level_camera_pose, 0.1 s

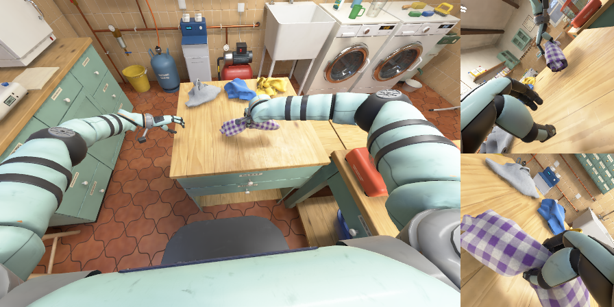R 83 524 486, 0 100 1, -11 -1 99, 15, tips 14 29 104, 18 58 104, 3 56 106. L -238 550 478, 43 88 19, -81 47 -36, 36, tips 13 -15 105, 18 -64 105, 4 -64 105. Base. Head -6 54. Camera 1424, 1 85 53, 100 -1 0
R521631371500600501489499599015t500500500i500500500m500500500 L440638370543588519419547464036t500500500i500500500m500500500 B500500500 E500500

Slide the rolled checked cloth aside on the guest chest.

R526631374499600502489498599001t500513495i500493498m501494498 Lm500499500
